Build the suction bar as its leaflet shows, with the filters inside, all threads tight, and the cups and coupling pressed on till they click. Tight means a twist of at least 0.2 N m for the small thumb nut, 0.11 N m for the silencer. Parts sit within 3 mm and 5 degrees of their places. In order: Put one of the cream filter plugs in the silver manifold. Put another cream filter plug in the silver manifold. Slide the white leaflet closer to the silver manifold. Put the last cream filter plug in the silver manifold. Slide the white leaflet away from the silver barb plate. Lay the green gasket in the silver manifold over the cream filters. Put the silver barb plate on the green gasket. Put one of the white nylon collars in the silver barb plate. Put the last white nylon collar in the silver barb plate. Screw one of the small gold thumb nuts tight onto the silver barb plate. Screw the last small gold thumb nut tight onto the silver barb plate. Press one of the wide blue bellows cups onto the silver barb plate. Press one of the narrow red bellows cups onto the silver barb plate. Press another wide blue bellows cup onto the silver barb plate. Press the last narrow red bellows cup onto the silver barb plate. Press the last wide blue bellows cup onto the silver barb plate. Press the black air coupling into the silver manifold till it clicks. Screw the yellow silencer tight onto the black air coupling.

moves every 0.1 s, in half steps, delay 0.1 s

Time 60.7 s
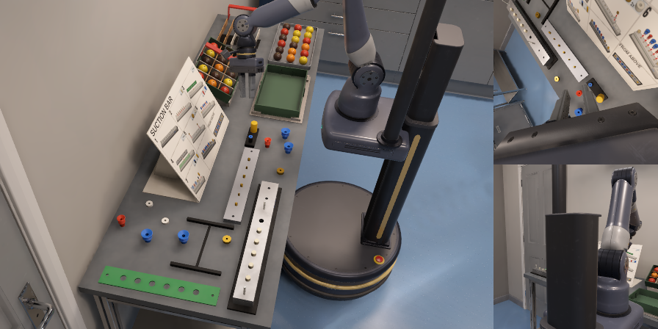C545 R510753587508586449420536549026e578656615

R433486574476494502500
R435488571476494502500
R434488569476494500500
R432490570476496500500
R431492572474496502500
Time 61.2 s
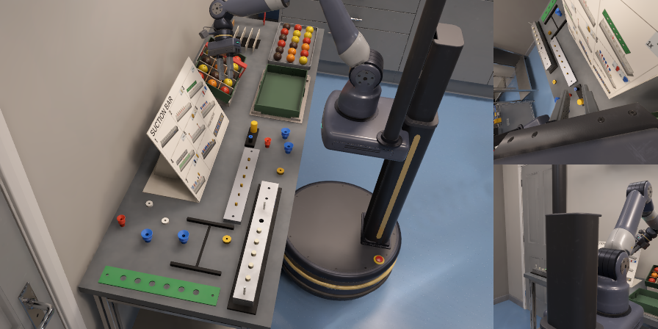C545 R491750607511572431418545534026e560668628

R430496570474496504500
R429502564476496502500
R430508558476496502500
R447518535480498503500
R469522507486500502500
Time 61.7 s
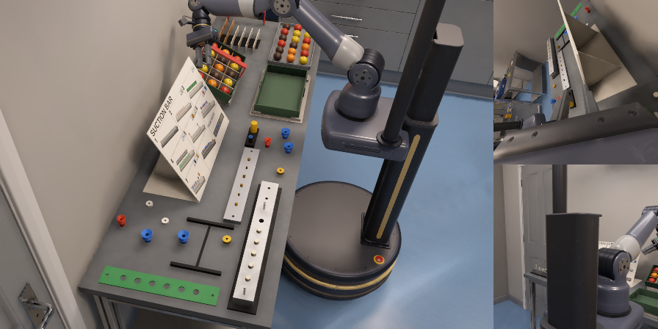C545 R472750625513555417415550520026e542693644

R487516494492500501500
R497508492496500501500
hold
hold
hold
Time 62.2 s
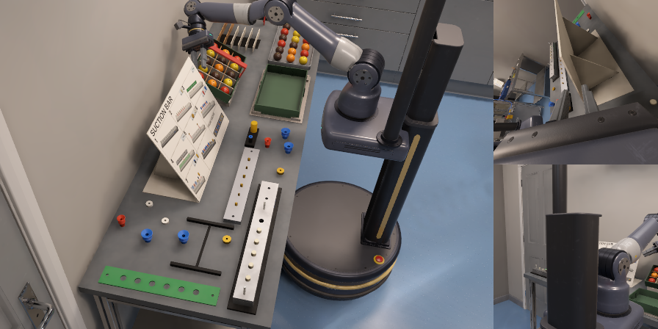C545 R469753624512550414415550517026e538702646

hold
hold
R504498497
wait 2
R502500500
hold
R502500498
R506510485
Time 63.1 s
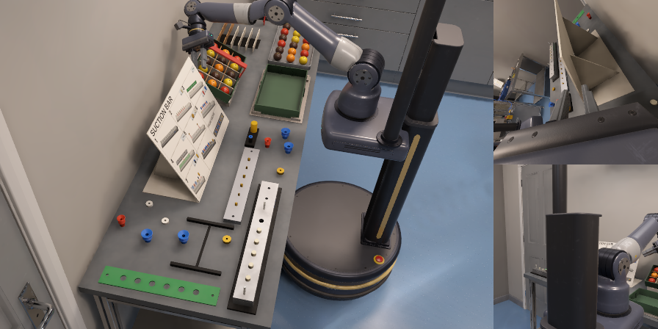C545 R469754624512550414415550517026e538701646

R509520468
R510522460
R510522460
R510520464
R509518468
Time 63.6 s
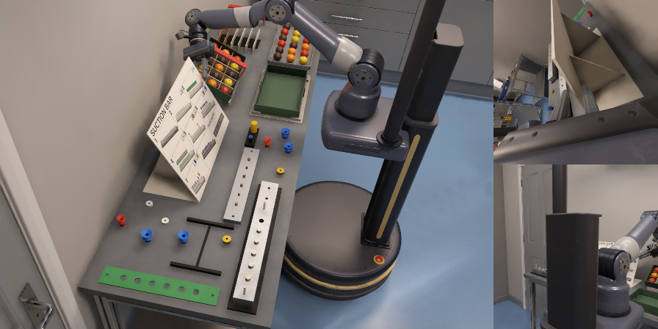C545 R471759615512550414415550517026e538698642

R505510481
R503502493
hold
R502498502
R502498502500500500474
